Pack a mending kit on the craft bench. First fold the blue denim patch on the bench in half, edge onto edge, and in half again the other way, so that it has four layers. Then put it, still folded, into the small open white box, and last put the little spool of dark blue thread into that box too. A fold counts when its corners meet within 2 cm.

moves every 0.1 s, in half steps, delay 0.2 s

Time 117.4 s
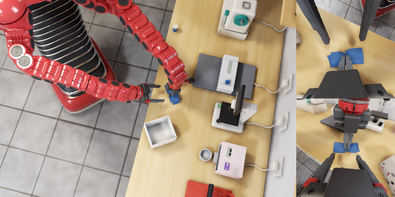C571 R526905394578559519524500403070e426849391 L541913397500600501476499597002e512838436

L497498501500500500512
hold
L497498501498502499500
hold
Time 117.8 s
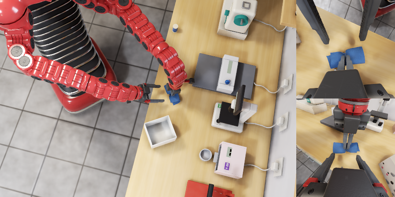C571 R526905394578559519524500403070e426849391 L541914397500600501476499597011e512838436

L499496502498500499506
L497500501
L497502501500500500507
hold
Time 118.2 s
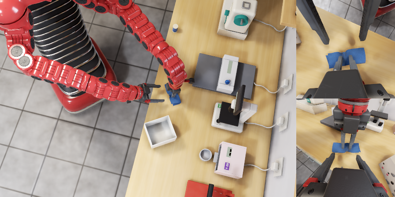C571 R526905394578559519524500403070e426849391 L542914397500600500477500597020e511838436

L496502502500500500507
hold
L497502501500500500508
hold
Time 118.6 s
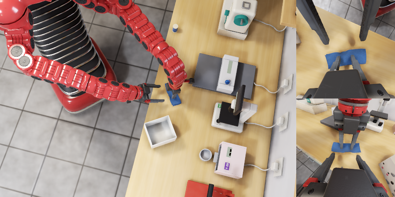C571 R526905394578559519524500403070e426849391 L541914397500600500477500597034e511838436

L497502501500500500507
hold
L497502501500500500508
hold
